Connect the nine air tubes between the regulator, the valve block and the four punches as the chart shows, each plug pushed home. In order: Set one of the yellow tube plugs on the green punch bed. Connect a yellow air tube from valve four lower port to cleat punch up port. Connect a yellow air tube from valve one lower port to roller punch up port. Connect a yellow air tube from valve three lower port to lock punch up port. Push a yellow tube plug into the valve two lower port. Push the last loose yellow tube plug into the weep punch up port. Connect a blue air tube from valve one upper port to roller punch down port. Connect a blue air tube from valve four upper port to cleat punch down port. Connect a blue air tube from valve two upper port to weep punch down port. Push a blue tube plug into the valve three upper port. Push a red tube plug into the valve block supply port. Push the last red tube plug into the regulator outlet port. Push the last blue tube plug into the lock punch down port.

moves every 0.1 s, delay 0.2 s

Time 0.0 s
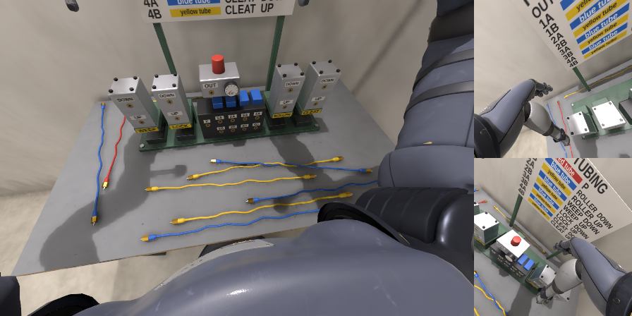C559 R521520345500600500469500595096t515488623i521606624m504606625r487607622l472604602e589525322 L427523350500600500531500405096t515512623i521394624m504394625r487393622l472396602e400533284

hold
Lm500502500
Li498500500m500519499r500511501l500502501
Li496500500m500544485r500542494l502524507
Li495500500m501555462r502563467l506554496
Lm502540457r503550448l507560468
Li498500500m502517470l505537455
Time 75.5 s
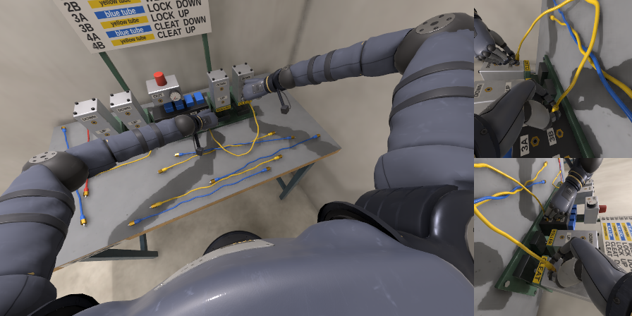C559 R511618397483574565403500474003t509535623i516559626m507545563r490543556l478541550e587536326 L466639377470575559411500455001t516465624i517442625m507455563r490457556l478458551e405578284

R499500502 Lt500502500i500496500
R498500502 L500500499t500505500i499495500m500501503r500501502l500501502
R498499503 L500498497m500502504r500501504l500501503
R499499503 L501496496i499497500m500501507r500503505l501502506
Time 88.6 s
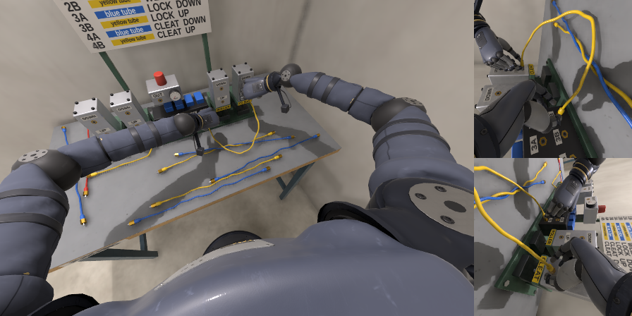C559 R511617398483574564404500474014t514527624i515567626m506544574r490540566l479539560e597572319 L467634374470575559411500455012t515472624i515434626m507457574r490460566l479461560e403576284

Re492524495
R499498499t501497500i500503500e492522494 L500498499t500504501i500496500
R501495496e498511495 L502495496
R502490491 L504491492
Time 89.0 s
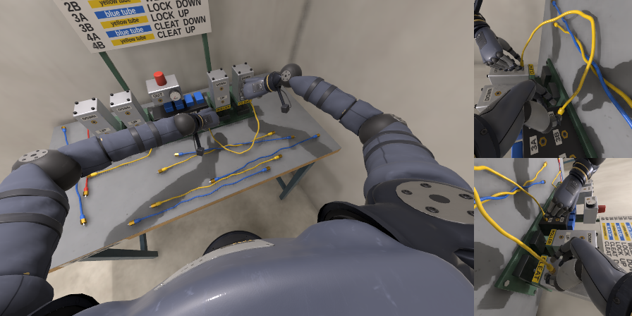C559 R511617398483574564404500474014t514527624i515567626m506544574r490540566l479539560e594583317 L468634374470575559411500455012t515472624i515434626m507457574r490460566l479461560e403576284

R504484486 L503487487500498500500
R505481483500501500500 L501487485500495501500
R506485484500504500500 L495492485500491501500
R506491488501507500500 L490496486500488501500
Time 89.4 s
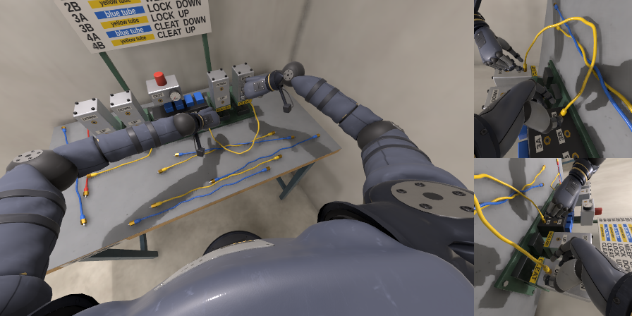C559 R512613394483574565403500474018t515524624i515570626m506544574r490540566l479539560e596584314 L469631371470575559411500454018t515476625i516430626m507457574r490460566l479461560e401575283

R506497491501510500500 L487497486500487502500
R507501493501512499500 L485497487501487502500
R507503494501512499500 L485497487501486501500
R506502494501513499500 L487496487501486501500
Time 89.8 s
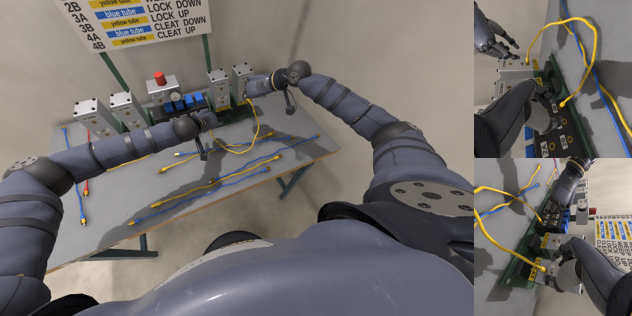C559 R515608389490574567401501484018t515524624i515570626m506544574r490540566l479539560e602582311 L465628364459574553420499440018t515476625i516430626m507457574r490460566l479461560e399578280

R506502494501513500500 L488496486500486502500
R507502494501513500500 L488498486500486502500
R508502494501513499500 L488498486500486502500
R508502494502513499500 L487497487500486502500
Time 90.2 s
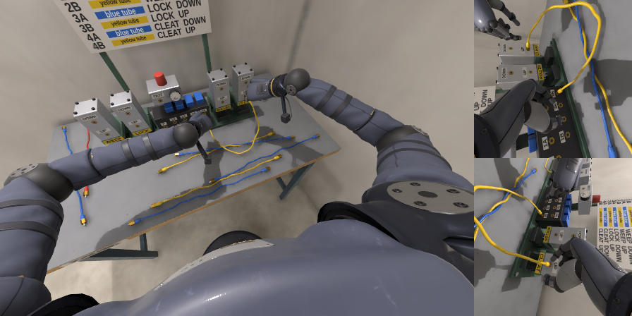C559 R518609386503573569400502503018t515524624i515570626m506544574r490540566l479539560e605583309 L458626358448573544434498425018t515476625i516430626m507457574r490460566l479461560e398581278

R507502494502513499500 L487497487501487502500e501500501
R506503494501513499500 L486497487501487502500
R506503495501513499500e491519495 L485497487500486502500
R506504496502513499500e488525493 L485499487500486501500
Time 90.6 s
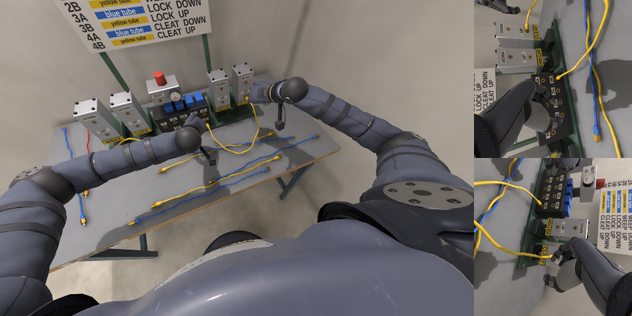C559 R523610384518571568403502523018t515524624i515570626m506544574r490540566l479539560e605586306 L452625351438571533451498413018t515476625i516430626m507457574r490460566l479461560e398582278

R507506495502513499500e488525491 L486501488500486501500
R508508494501513499500e489522491 L486502488500486502500
R508510494501512499500e494511496 L486504489500486502500
R505508497500509499500e501497502 L487505490500488502500
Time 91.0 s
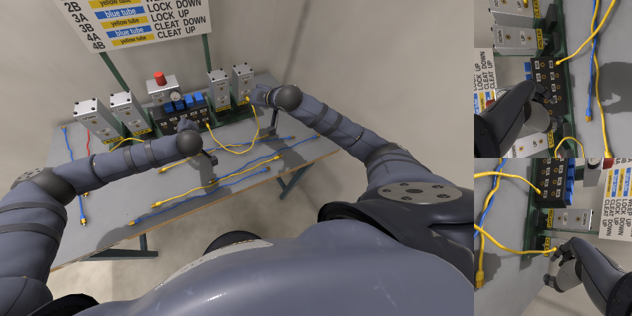C559 R526612382531569565409502541018t515524624i515570626m506544574r490540566l479539560e601595304 L445625345431570519470497404018t515476625i516430626m507457574r490460566l479461560e399583277

R502503499e502493504 L493502494500493501500
L498500498
hold
L500500500
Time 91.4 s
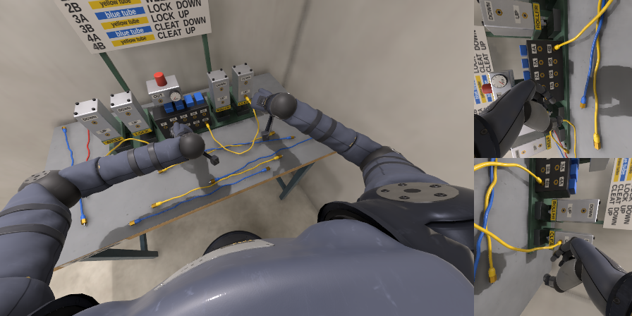C559 R529615380540569561415503553018t515524624i515570626m506544574r490540566l479539560e600596303 L440626341428568508486497401018t515476625i516430626m507457574r490460566l479461560e400586277

R500500500500499501500
R502499499500498502500 L499500499500499500500
R504498497500496504500e509501491 L499500498500498500500
R507497494500494506500e514503484 L499501497500497500500
R509497492500492508500e518500479 L498501496500496501500
